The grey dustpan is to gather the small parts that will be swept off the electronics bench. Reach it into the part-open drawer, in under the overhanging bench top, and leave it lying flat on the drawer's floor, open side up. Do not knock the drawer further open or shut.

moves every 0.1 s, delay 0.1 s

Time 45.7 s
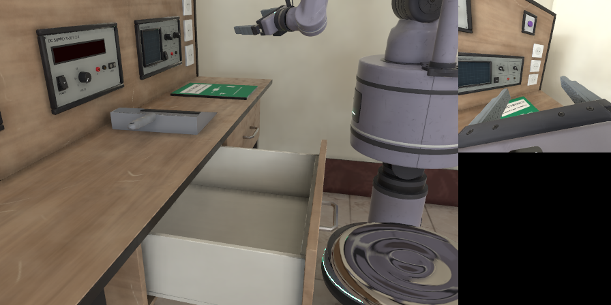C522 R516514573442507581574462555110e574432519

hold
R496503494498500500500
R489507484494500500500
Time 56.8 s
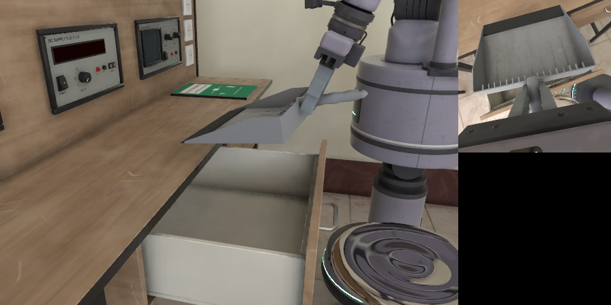C522 R541549426469594514537498593022e597437471

R516514494497493495500
R509513494497495496500
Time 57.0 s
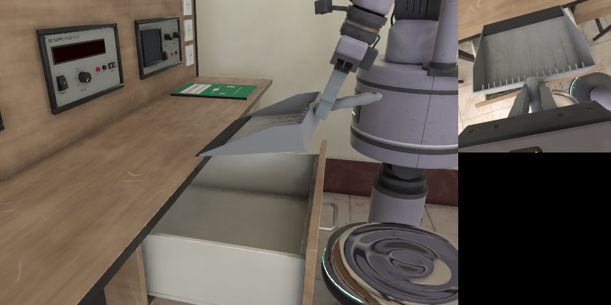C522 R546552425472595510531499595022e597437471

R504511496498497497500
R501506498499499499500
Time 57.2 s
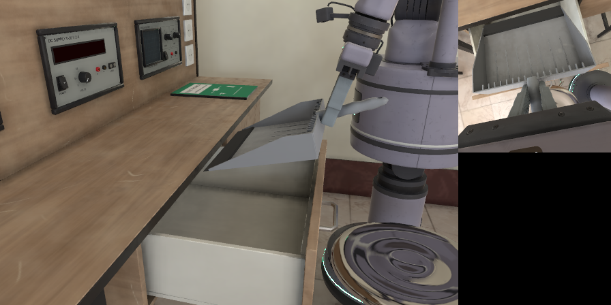C522 R548555423475596507527500596022e597437470

R499502500
hold
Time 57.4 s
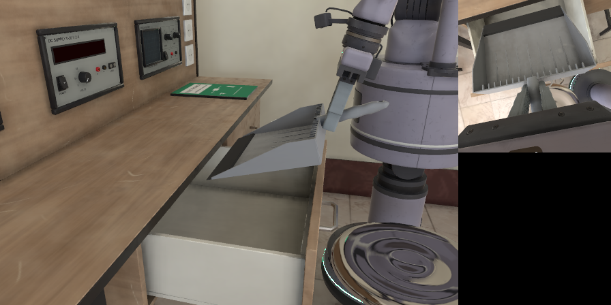C522 R548556423475597506527500596022e596438470

hold
R495506501499499500500
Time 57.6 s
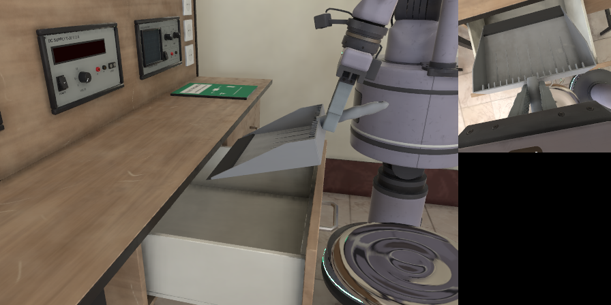C522 R548556423475597506527501596022e596438470

R489513502499499499500
R483520503499499498500
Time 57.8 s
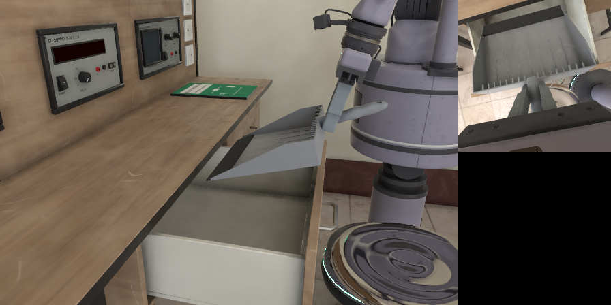C522 R547558423476597505526501597022e594439470

R478524504499499498500
R473525506499498499500
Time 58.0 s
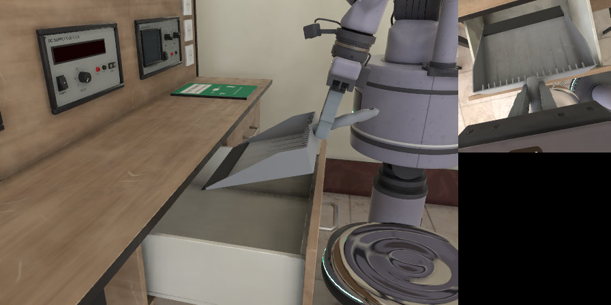C522 R543563424479598504525501597022e590443469

R469525507
R467525507500499501500
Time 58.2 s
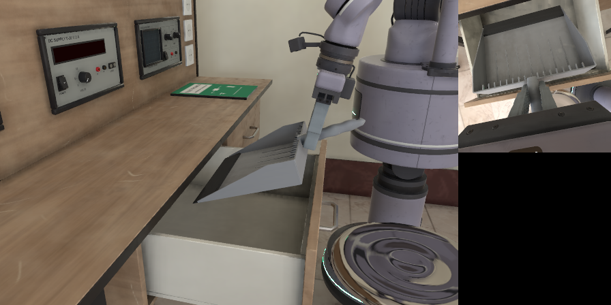C522 R537569425480598503524502597022e584448468

R467526506
R468527506500499503500
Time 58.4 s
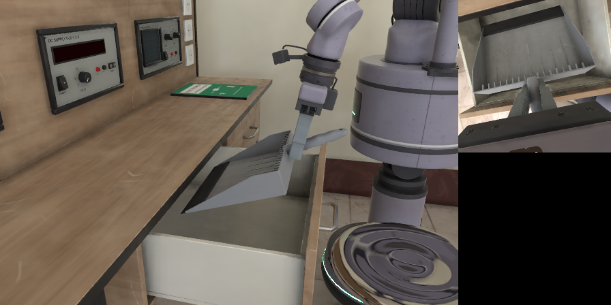C522 R529575427481598503523501597022e579454467

R470528506501499505500
R472528505501500506500
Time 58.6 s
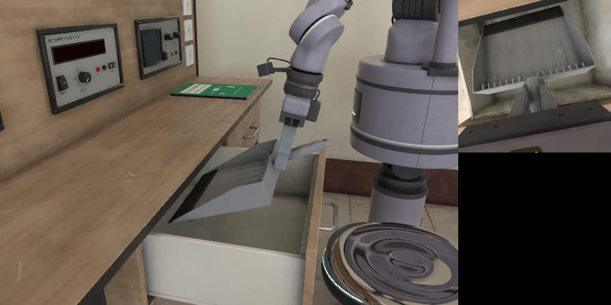C522 R523581428479598503522501598022e575460467

R473528504500501506500
R475527503500502507500
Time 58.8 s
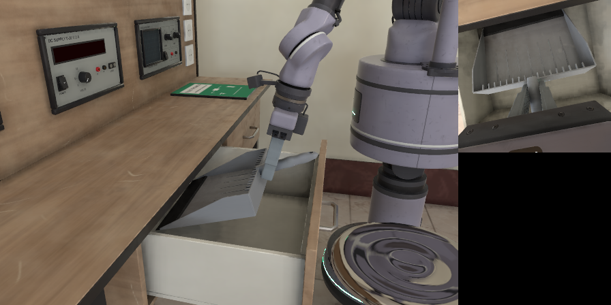C522 R517588429476597504522501597022e572466466

R477526502500502508500
R479525503501501510500
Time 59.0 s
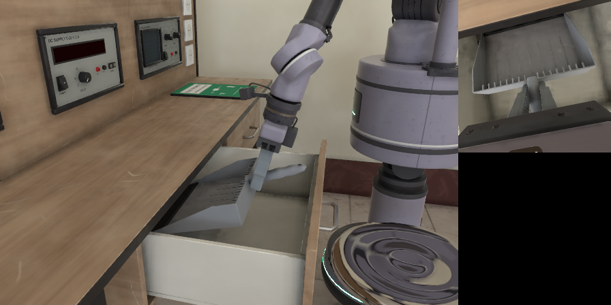C522 R511594430472596505524502597022e570472465

R482524505503501510500
R486523506504501510500
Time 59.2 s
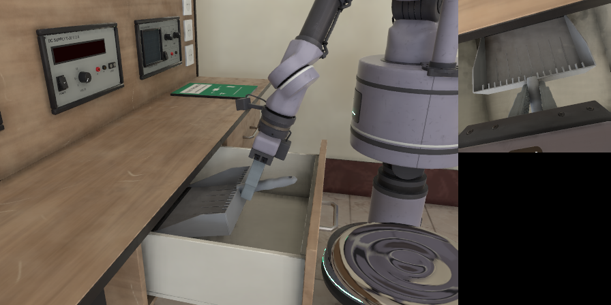C522 R507600431465594506525503597022e569478464

R490522507504501509500
R494521507504500508500
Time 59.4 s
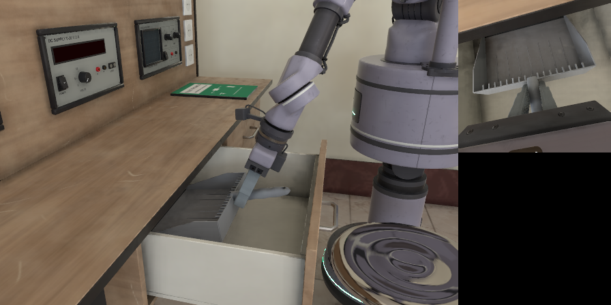C522 R504605433459591510525501597022e568483462

R496519507503500506500
R498518506502500504500
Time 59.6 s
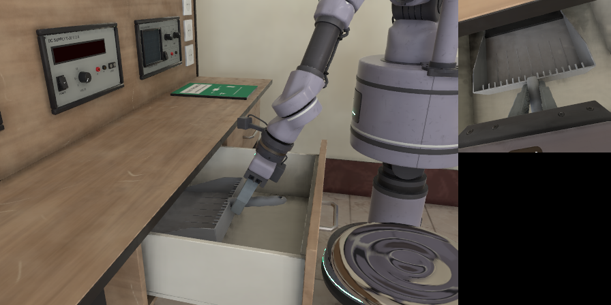C522 R503609434455589512525500597022e568488461

R499516505501500503500
R499514503500500503500
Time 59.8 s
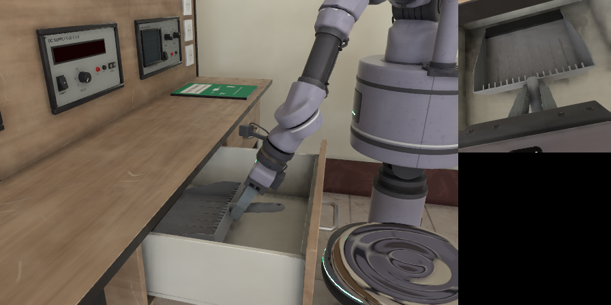C522 R502613436454588513525499597022e568491461

R500512503
R500510502
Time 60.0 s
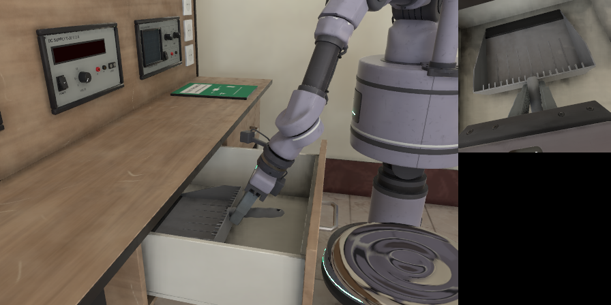C522 R502617436452587513526500597022e568493461

R500508501
hold
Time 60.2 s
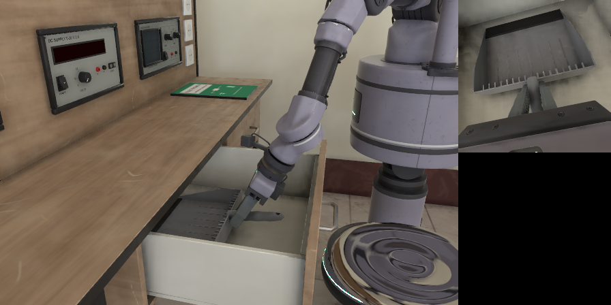C522 R502619437451586513526500597022e568495460

hold
hold
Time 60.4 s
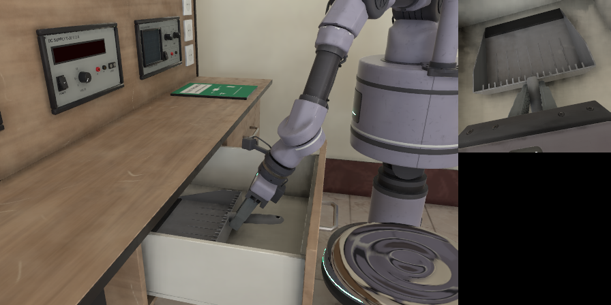C522 R502619436451586513526500597022e568495460

R500501501499500499525
hold
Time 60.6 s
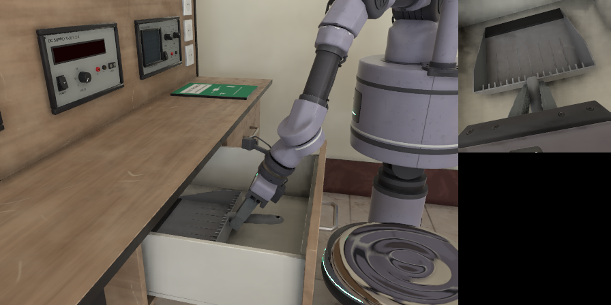C522 R502619437451586513526500597022e568495461

hold
hold
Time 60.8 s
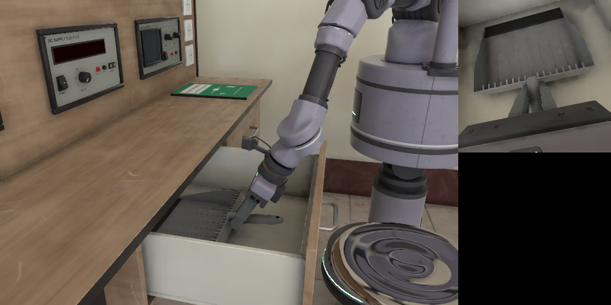C522 R502619437451586513526500597027e568495461

R501500500500500499500
hold
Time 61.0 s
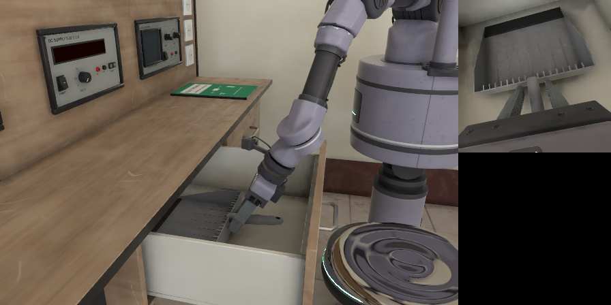C522 R502619437451586513526500597047e568495461

R501495499500500500540
R503486499500500500540
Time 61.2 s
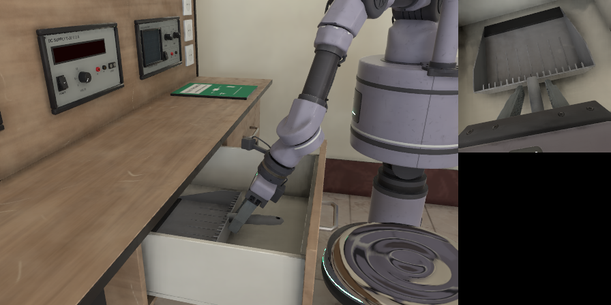C522 R502619437452587513526500597057e568494461

R506475499500501500540
R508465498500501500523
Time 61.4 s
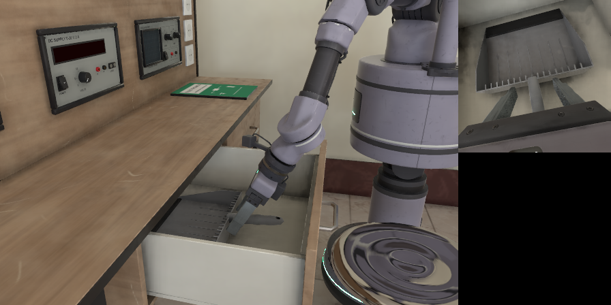C522 R503615436451586513526500597087e569489460

R509458497
R511454498
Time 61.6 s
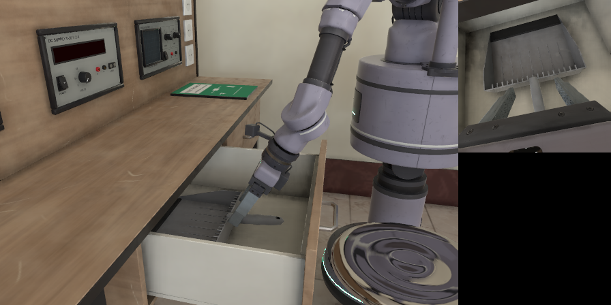C522 R505607436451586513526501597087e571480461

R511452498501500499500
R511451498
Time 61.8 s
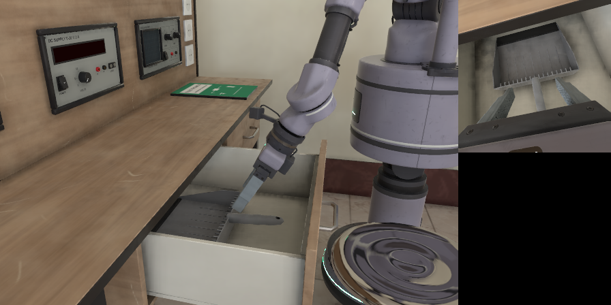C522 R508596435451586512526501597110e573471462

R511452498
R511454498
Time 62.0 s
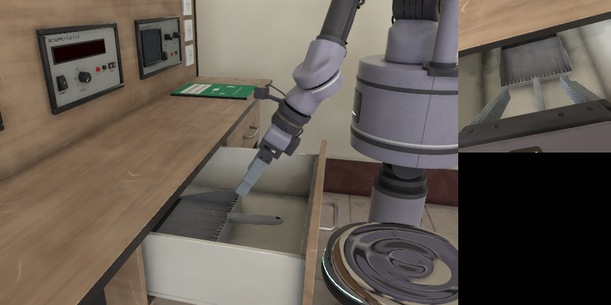C522 R510586435451586512525501597110e577462463

R510458498
R508463498
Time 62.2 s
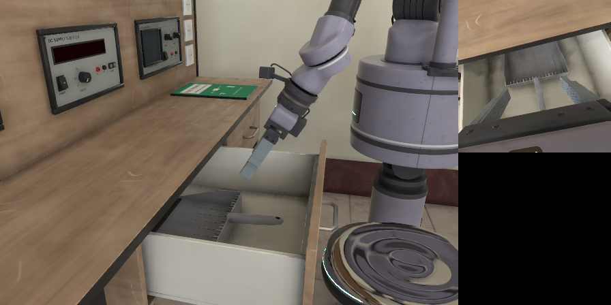C522 R512576434451586512526501597110e580455466

R507470498
R506476499
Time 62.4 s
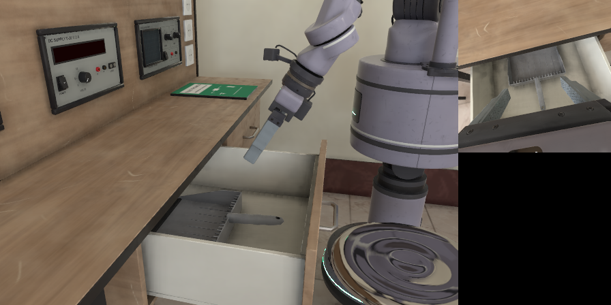C522 R514568434451586512526501597110e583450467

R504484499
R501493500
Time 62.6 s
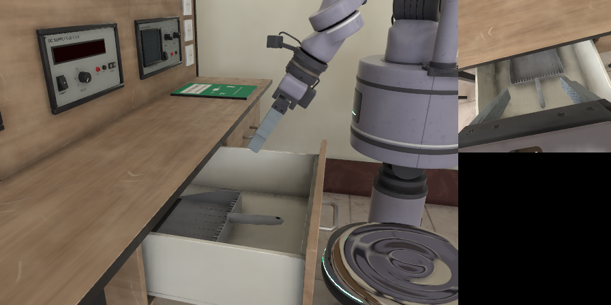C522 R515564433451587513526500597110e584448468

hold
hold
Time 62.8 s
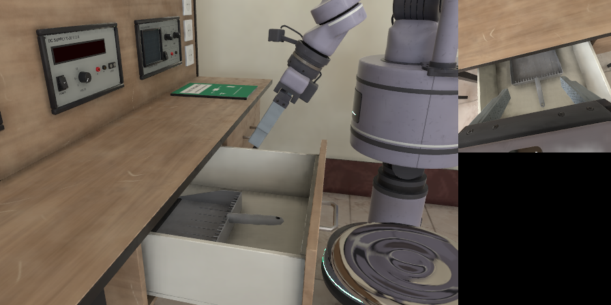C522 R515563433452587513526500597110e584448468

hold
hold
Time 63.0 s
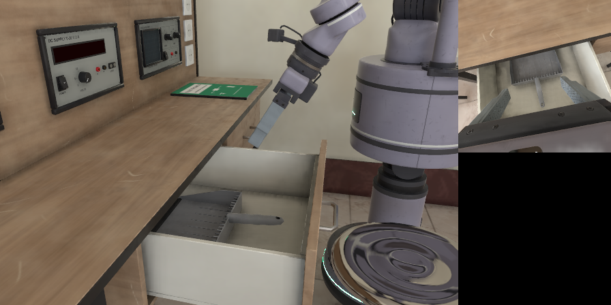C522 R515563433452587513526500597110e584448468

hold
hold
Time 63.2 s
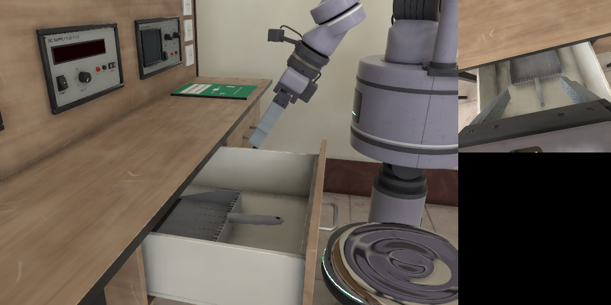C522 R515563433452587513526500597110e584448468

hold
hold
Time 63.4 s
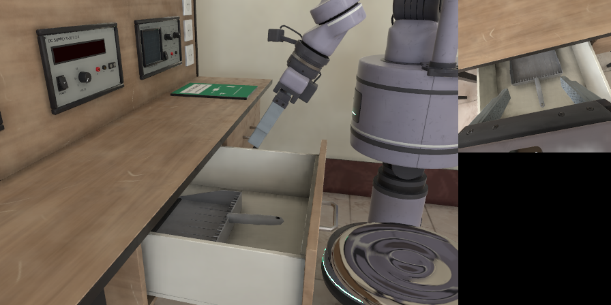C522 R515563433452587513526500597110e584448468

hold
hold
